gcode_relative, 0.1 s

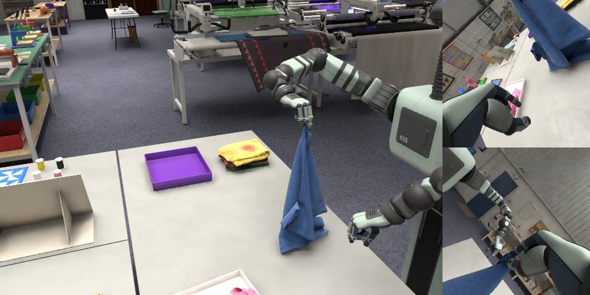R 481 -69 439, -7 49 -87, -12 86 49, 0, tips 12 33 103, 15 45 104, 5 38 52, -8 36 47. L 467 217 222, 7 -5 -100, -83 56 -9, 13, tips 13 -21 104, 13 -58 105, 6 -36 62, -8 -34 55. Base. Camera 1043 870 893, -26 -86 -44, -95 30 -3

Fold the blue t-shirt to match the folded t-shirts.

T1 G91 G1 X6.9 Y-3.8 Z-7.7 A-0.4 B-0.2 C-0.9 S0.0
T2 G91 G1 X0.0 Y0.0 Z0.0 A0.0 B0.0 C0.0 S13.3
